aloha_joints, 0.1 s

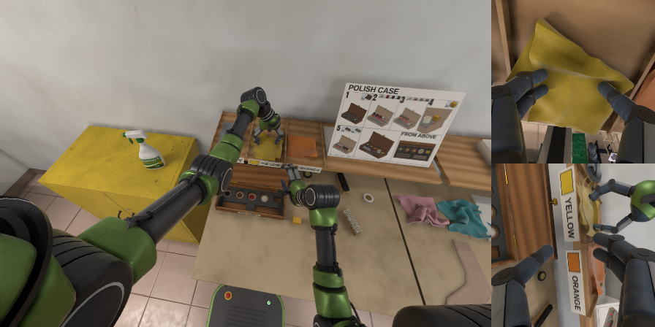R joints -9 -7 124 14 -91 -6, 554 -83 1151, 84 39 -38, 41 -1 91, 53, tips 0 -35 145, 12 34 147, -12 34 147. L joints -13 51 48 38 -86 109, 734 1 1148, 1 0 -100, 8 -100 0, 66, tips 0 42 145, 12 -41 146, -12 -41 147. Torso joints 814. Base. Camera 107 10 1811, 59 9 -80, 14 -99 0
[-0.229, 0.896, 0.846, 0.657, -1.502, 1.909, 0.52, 0.000, 0.042, 0.145, 0.012, -0.041, 0.146, -0.012, -0.041, 0.147, -0.163, -0.118, 2.156, 0.236, -1.583, -0.103, 0.42, 0.000, -0.035, 0.145, 0.012, 0.034, 0.147, -0.012, 0.034, 0.147, 0.814, 0.000, 0.000, 0.000]

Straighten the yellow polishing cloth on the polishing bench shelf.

[-0.230, 0.839, 0.945, 0.659, -1.537, 1.941, 0.53, 0.000, 0.043, 0.145, 0.012, -0.041, 0.146, -0.012, -0.041, 0.146, -0.163, -0.116, 2.155, 0.236, -1.583, -0.103, 0.42, 0.000, -0.035, 0.145, 0.012, 0.034, 0.147, -0.012, 0.035, 0.147, 0.814, 0.000, 0.000, 0.000]
